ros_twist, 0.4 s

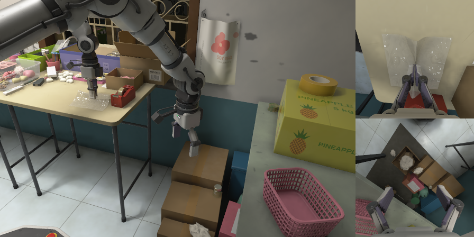R 633 -127 784, 0 0 -100, 0 100 0, 96. L 459 367 776, -4 -3 -100, 67 74 -5, 2. Camera 300 -670 1253, 42 75 -50, 88 -47 4

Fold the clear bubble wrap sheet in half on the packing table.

right_twist: {linear: {x: -0.001, y: -0.001, z: 0.001}, angular: {x: 0.00, y: 0.00, z: 0.00}}
right_gripper: {position: 0.096}
left_twist: {linear: {x: -0.040, y: -0.020, z: 0.101}, angular: {x: -0.51, y: 0.45, z: 0.00}}
left_gripper: {position: 0.000}
